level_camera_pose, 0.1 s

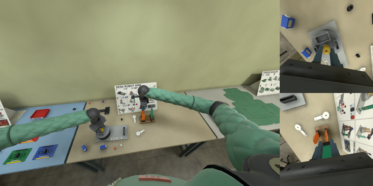R 29 679 516, 0 100 0, -10 0 99, 24. L -311 742 350, 0 100 0, 50 0 87, 24. Base. Camera 844, 0 69 72, 100 0 0
R507670379500600500490500599024 L422685338500600500550500587024 B500500500

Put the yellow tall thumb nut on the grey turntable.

L422686338500600500585500552000
